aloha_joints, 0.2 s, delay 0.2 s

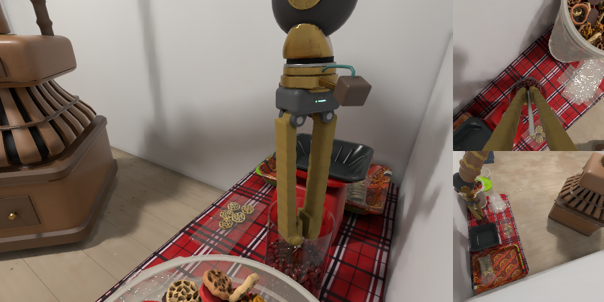R joints -48 69 70 -6 36 -137, 758 804 142, 10 2 -100, 17 -98 0, 5. Camera 1043 641 426, -89 15 -43, 17 98 -1
[-0.846, 1.208, 1.224, -0.100, 0.635, -2.393, 0.04]

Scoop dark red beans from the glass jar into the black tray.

[-0.895, 1.145, 1.398, -0.558, 0.409, -1.929, 0.00]
